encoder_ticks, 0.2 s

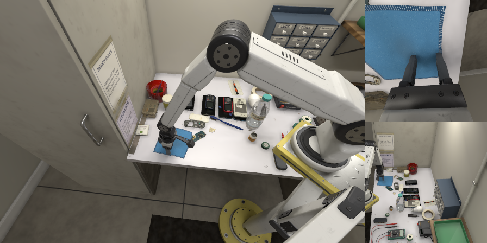R joints -34 65 93 1 22 -6, 487 253 13, 0 0 -100, -63 78 0, 35. Camera 168 433 679, 48 -38 -79, -62 -78 0
1665,2784,3109,2056,2300,1982,35

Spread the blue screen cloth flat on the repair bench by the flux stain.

1664,2758,3130,2056,2304,1983,39
